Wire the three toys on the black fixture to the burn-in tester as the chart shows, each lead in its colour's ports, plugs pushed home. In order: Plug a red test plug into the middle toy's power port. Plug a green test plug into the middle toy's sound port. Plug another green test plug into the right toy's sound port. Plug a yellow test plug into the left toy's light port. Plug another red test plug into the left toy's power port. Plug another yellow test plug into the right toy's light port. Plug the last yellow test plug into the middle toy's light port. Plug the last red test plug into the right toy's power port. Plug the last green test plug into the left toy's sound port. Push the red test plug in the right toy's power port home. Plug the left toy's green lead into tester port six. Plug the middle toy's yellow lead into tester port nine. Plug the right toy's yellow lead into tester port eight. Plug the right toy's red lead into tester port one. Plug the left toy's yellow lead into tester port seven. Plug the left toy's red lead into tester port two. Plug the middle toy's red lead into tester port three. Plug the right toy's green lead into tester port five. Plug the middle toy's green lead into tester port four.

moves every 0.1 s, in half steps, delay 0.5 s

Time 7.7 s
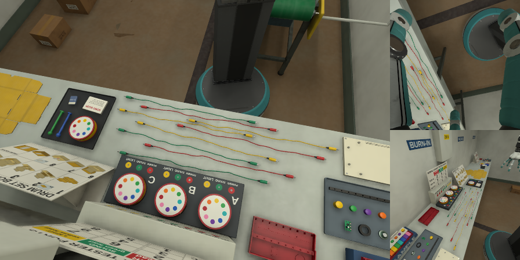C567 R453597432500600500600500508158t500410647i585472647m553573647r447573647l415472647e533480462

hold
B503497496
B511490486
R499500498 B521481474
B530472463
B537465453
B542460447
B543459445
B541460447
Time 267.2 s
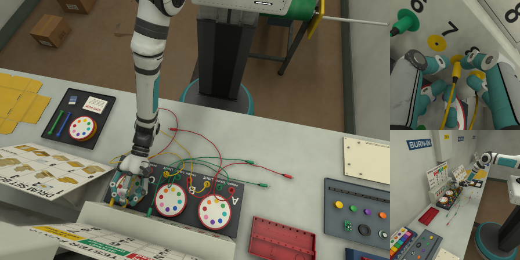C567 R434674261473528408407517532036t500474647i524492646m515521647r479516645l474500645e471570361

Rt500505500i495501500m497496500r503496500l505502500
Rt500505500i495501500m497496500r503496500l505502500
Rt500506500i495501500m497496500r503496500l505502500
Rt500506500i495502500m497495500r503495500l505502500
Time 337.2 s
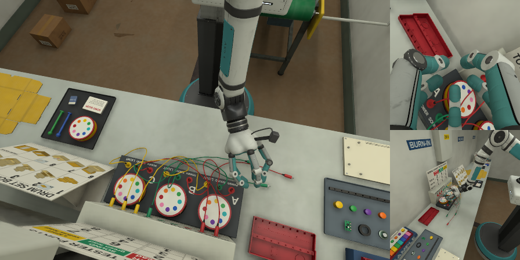C567 R536652273528545415404522480036t500474647i525492647m515521646r485521647l475492646e514530361

R564562515514462507500
R562566514514464507500
R559568513512462508500
R553570513511464506500
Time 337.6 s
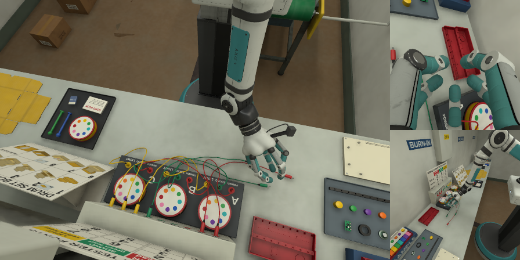C567 R553660279548555431413519454036t500474647i525492647m515521646r485521647l475492646e517532359

R535572507509470505500
R520570501507478506500
R507556497505486502500
R501540497503492501500
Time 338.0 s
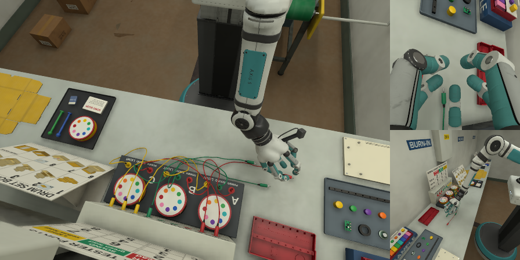C567 R567671283560563450426519435036t500474647i525492647m515521646r485521647l475492646e522541355

R497522497
hold
R497502497500500500500
hold
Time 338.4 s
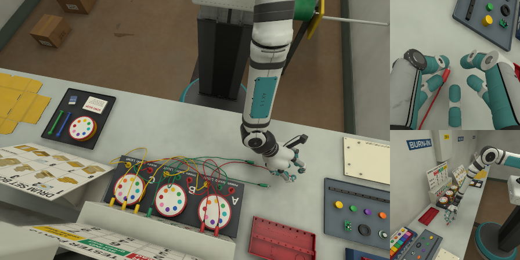C567 R578688286566570472444521420036t500474647i525492647m515521646r485521647l475492646e526556351

R498504494
R499514487502502499500
R501526480
R500528483
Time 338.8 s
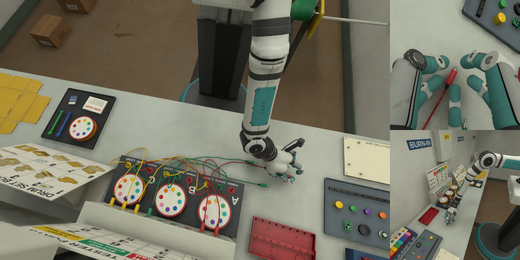C567 R578693286567570475447521418036t500474647i525492647m515521646r485521647l475492646e526561349

R497524493
hold
R497506499
Rr499501501l499501501
hold
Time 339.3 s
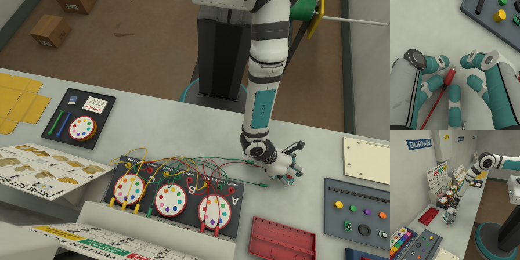C567 R578696284566571475447522418036t500474647i525492647m515521646r485521647l475492646e526564349

R497506499t500502500i498501500m499499501r500499501l500501501
R497508499t500505499i494502499m497496500r502496500l503502500
R497512497t500505500m497496500r502496500l504502500
R498512496t500505500i495502499m497495499r502496500l504502500
R499512498t500504500i496502500m497496500r502497501l503502501
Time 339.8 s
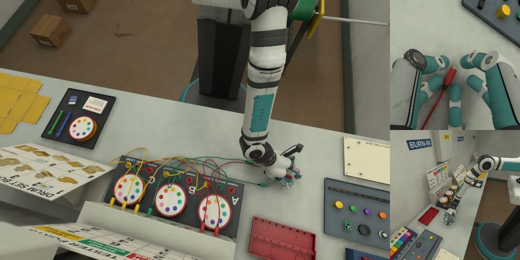C567 R578698283566571475447522418035t500474647i525492647m515521646r486520646l476491646e526567349

Rt500505500i496502500m497496500r501497501l502503501
R497506499t500502499i498501499m498498499r499498500l500502500
R497498499t500505497i493502496m496494496r502493496l505504497
R497486497t500508496i489503494m493490494r505489494l510506494
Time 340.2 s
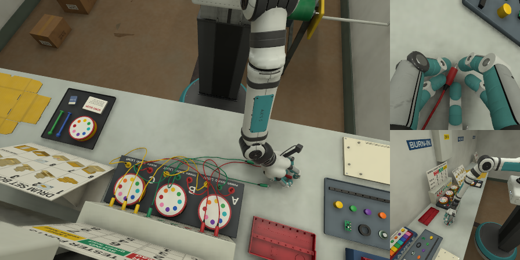C567 R578699283566571475447522418028t500478646i521493646m513518647r489517646l481492646e526568349

R497472497t500509496i488504494m493490494r506487493l512507493
R497466499i492503496
R497474497t500504498
R497486497t500504498
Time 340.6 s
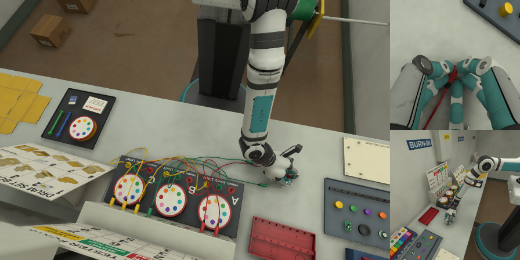C567 R578700284566571475447522418018t500483646i516495646m510514646r493515646l485492646e526568348

hold
hold
hold
R499478498500506500500
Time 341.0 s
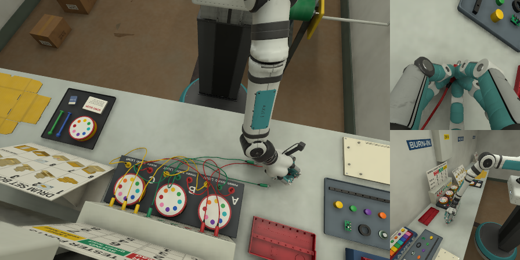C567 R578693284566571475446522418008t500488644i509497643m506508643r495513645l488492644e526563349

R499452498500510500500
R492426497499516498500
R480414498499524498500
R458418498498532496500
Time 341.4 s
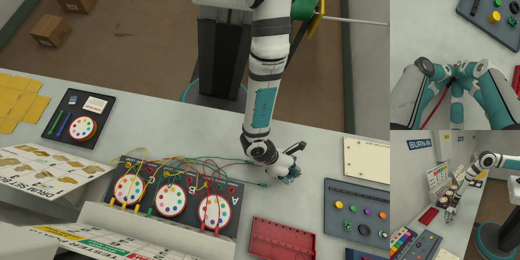C567 R578692283566571475446522418008t500488644i509497643m506508643r495513645l488492644e526561349

R439434499498538496500
R425450496497540497500
R418464490497540497500
R416472491498540496500
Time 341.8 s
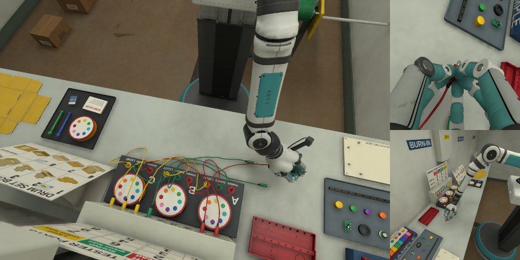C567 R578682283565570470441522423008t500488644i509497643m506508643r495513645l488492644e526551352

R415476492497540497500
R414480490497540497500
R410482485497542497500
R408484481497540497500
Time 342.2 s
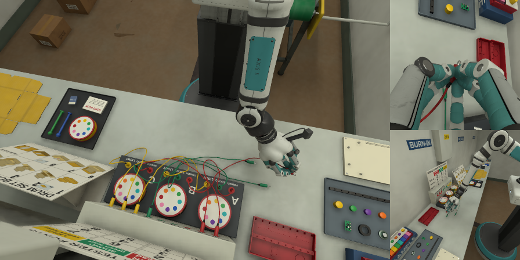C567 R564665283554568450420522444008t500488644i509497643m506508643r495513645l488492644e522534358

R409488477497540497500
R408494470497540497500
R409500468497538497500
R410508463497536497500
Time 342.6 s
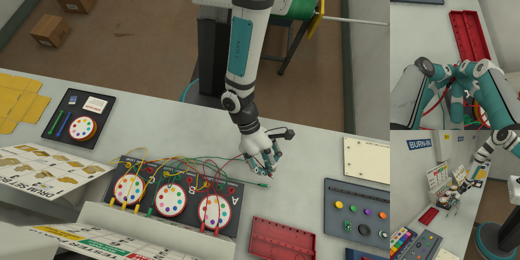C567 R547660281540565436409523467008t500488644i509497643m506508643r495513645l488492644e517527362

R409514461497534497500
R408520455497534499500
R410524453497534499500
R414530448497532497500
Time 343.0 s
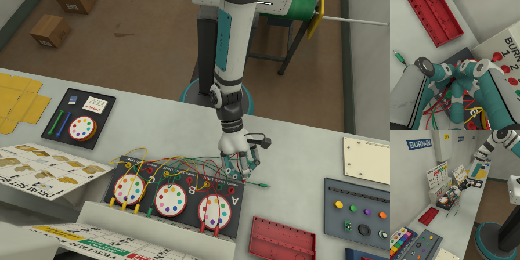C567 R525657276518563424403526498008t500488644i509497643m506508643r495513645l488492644e512525364

R421534444497530497500
R442538442497522499500
R461538442500514500500
R479534453500508500500
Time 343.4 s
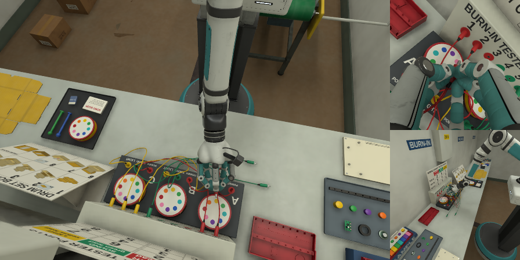C567 R505659267499561421407528523008t500488644i509496643m506508643r495513645l488492644e507530361

R488526466498504501500
R494516481498502501500
hold
hold
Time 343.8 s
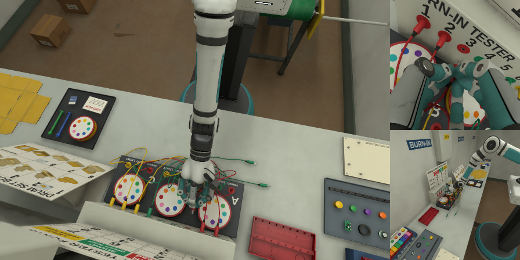C567 R489666256485560422413530540008t500488644i509497643m506508643r495513645l488492644e503541356

hold
R494506491507500497500
R495508487513500495500
R495506487509500496500
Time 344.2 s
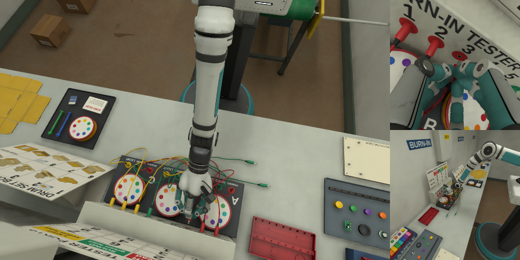C567 R487670250482560422415530543008t500488644i509497643m506508643r495513645l488492644e503549353

R494506490
R494504490
R494504490
R494502491
R495504493
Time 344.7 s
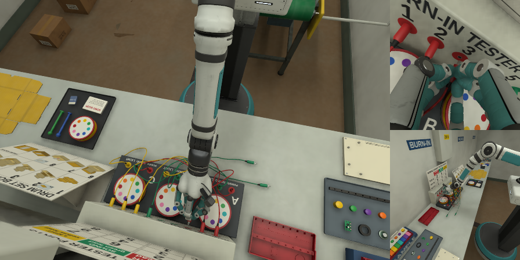C567 R487671249483564425415529544008t500488644i509497643m506508643r495513645l488492644e503549353

hold
hold
R497502503
R498502512
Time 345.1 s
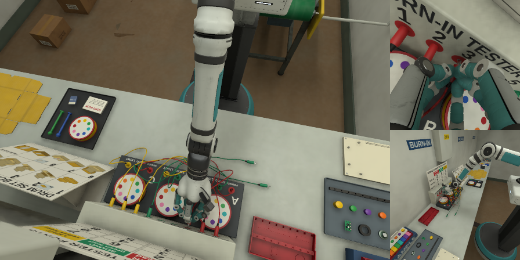C567 R487671247483565426415529545008t500488644i509497643m506508643r495513645l488492644e503550353

R500504515
R500504515
Rl508507495
hold
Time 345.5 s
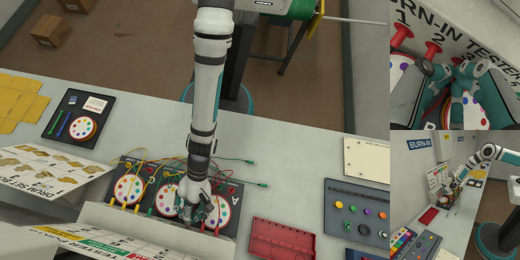C567 R487671247483565426415529545008t500488644i509497643m506508643r495513645l488493644e503551353

hold
Ri495502497
hold
hold
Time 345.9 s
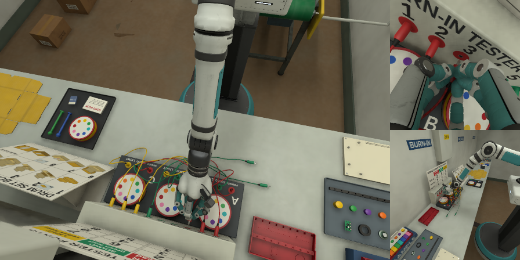C567 R487671250483565426415529545008t500488644i509497643m506508643r495513645l488493644e503548353

R495504493502498499500m496496497
R493504488504496498500r503490494
R492506486
R492506486
R493504488r503490495
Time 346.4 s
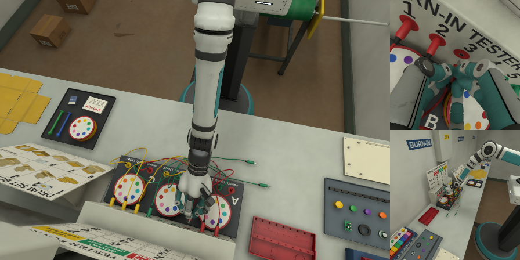C567 R487671250483565426415529545008t500488644i509496643m506508643r495513645l488493645e503548353

R494502490m496495497r503489495
R494502491
R494502491
R493502492500500500500t500495503i506499504m504505504r495500502l496503503
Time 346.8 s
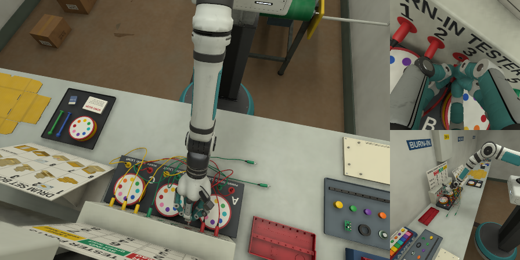C567 R487671248484566427415528544008t500488644i509496643m506508643r495513645l488493645e502549353

Rr494500502l495503503
Rr494500501l495504502
Rm501502501r496498500
hold
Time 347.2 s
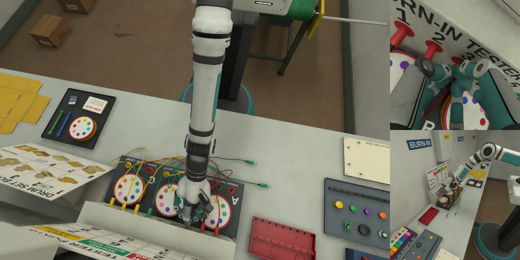C567 R487671247484566427415528544008t500488644i509496643m506508643r495513645l488493645e502550353

hold
R498506505r499496499l502503499
R501506513l502504499
R502504514r500497499l503503499
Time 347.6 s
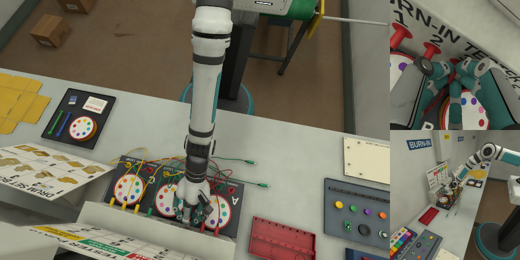C567 R486671246484567427415528544017t500484646i515496646m509513647r490515648l483494648e502551353

R502502514r501496499l503503498
Rr501496498l503503498
R496506502r502496498l503503498
R495506498r502495498
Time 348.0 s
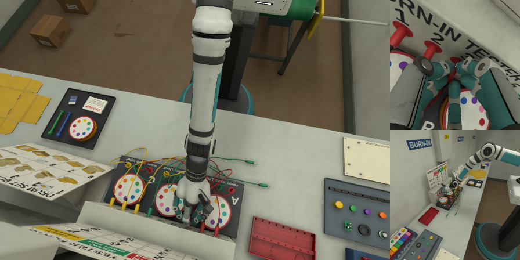C567 R486671246484567427415528544018t500484647i515495646m509513647r488515648l482495648e502550353

Rr502495498
Rl502503498
Rr501495497
Rl503504498
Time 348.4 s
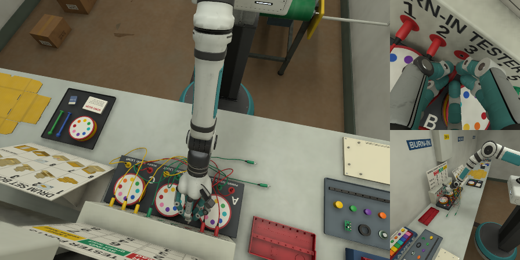C567 R487671250484566427415528544018t500483647i515495646m509513647r489515648l484495647e502548353

hold
R497504503r500495498
R506504526499496498500
R520504550500492500500l502505498
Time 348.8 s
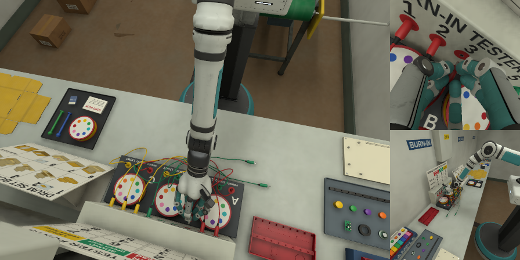C567 R487671250484566427415528544017t500483647i515495646m509513647r491514647l484494647e502549353

R541498563500480500500
R560492568500468500500r499494499
R568490565501462502500
R571490558503460501500l502506498
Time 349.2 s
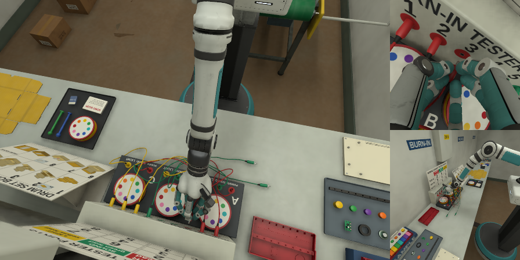C567 R488671251484566427415528544016t500483647i515495646m509513647r491514646l484494647e502548353

R573488552503460501500
R572490551501458502500r498494497
R571494547500456500500
R569500543502454499500r498493497l503506498
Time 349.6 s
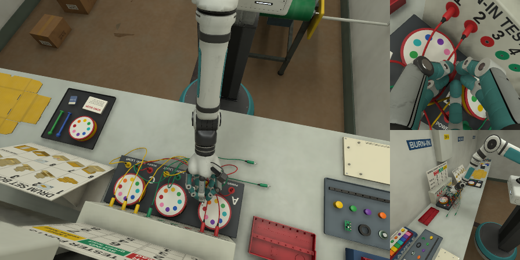C567 R499669265497566425408527528016t500483647i515496646m509513647r491514647l484494646e503540357

R565508538503452501500
R558518532501450502500
R554526528501450502500
R550532523501450502500l503507498
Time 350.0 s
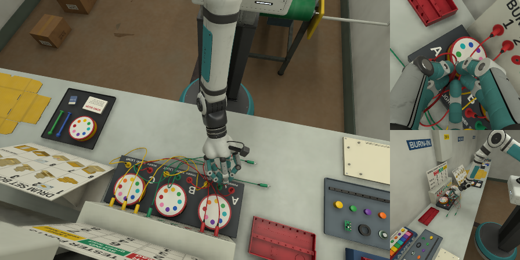C567 R516666278518567428403525500017t500483647i515496646m509513647r491514647l484494647e505532360

R546538514501450502500r499492497
R542546509503450501500l504507498
R545552503503450501500
R549558499501454502500
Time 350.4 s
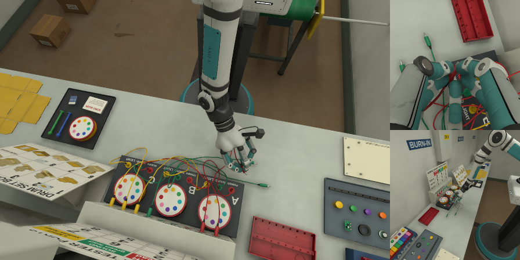C567 R530668286538568437408524470017t500483647i515496646m509513647r490514647l484494647e506531361

R559566491501462502500r499491497
R566570482500472500500l504508497
R562564477500486500500l504508496
R553552476500496500500
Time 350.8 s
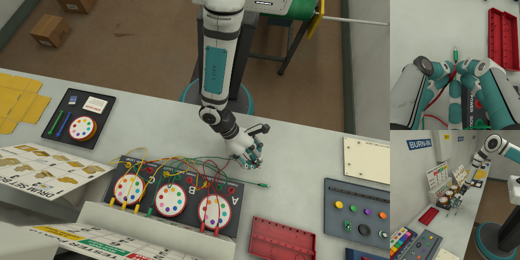C567 R542675292557569456424523439017t500483647i515496646m509513647r490514647l484494647e506539357

R539534480
R524522486r500490497
R510510492
Rr500490496
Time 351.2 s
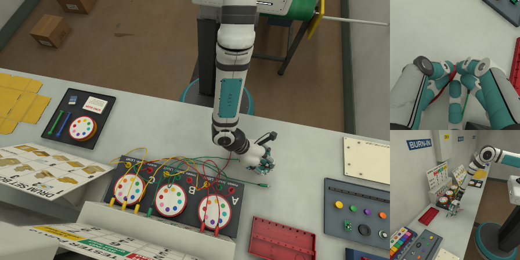C567 R557691290567570475446522419017t500483647i515496646m509513647r490514647l484494648e511554351

R498502496l503508497
Rr500489495
hold
Ri501499500
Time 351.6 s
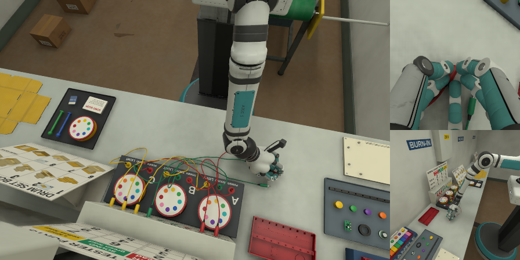C567 R565697287567571476447522418017t500483647i515496646m509513647r490514648l485494647e518563349

R497506499t500497500i504498500m502503500r498492495l498508497
R500510500t500493500i507497500m505506500r496496495l494506497
R499512498t500491500i509497500m506508500r494499495l490505498
Rr494499495l490505498
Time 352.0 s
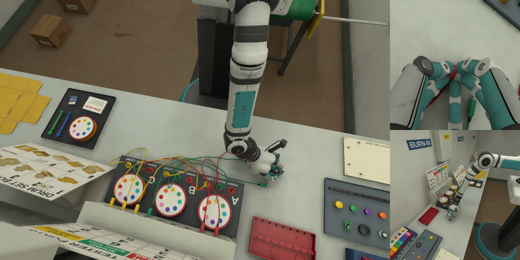C567 R566697287567571476447522418017t500483647i515496646m509513647r490514648l485494646e518564349

Rr494500497l491504500
R497504499r495501499l493503500
R498496501r496502501l496502501
R499484503r497502502
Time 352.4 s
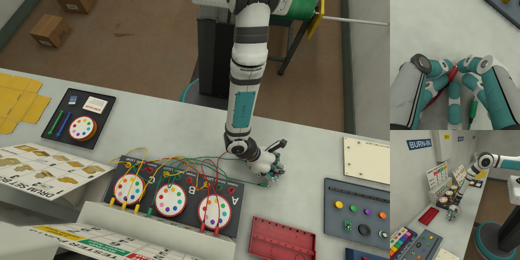C567 R566698287567570476447522418024t500479647i519494646m512516647r488515646l482494645e518564348

R500474504r500503503l500498502
R500476511r503503503l503495502
R498486512l504495501
R497496503
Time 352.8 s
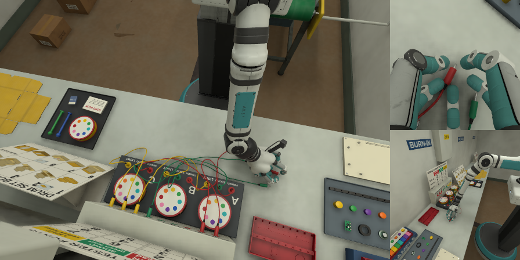C567 R566698287567570475447522418034t500474647i524492646m515521647r484516642l474496644e518565348

hold
R498502496
hold
hold
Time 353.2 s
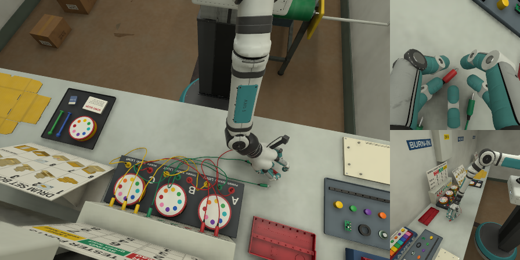C567 R566693290566571475446522418036t500474647i525492646m515521647r483520646l473494646e518559349

hold
hold
hold
hold
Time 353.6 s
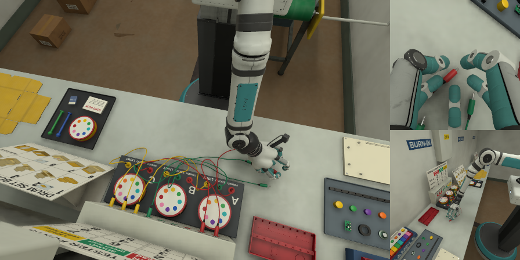C567 R566692290567571475446522418036t500474647i525492646m515521647r484521646l475492646e518558350

R498506496500514500500
R502508495500528500500
R504510494500536500500
R504514494500540500500
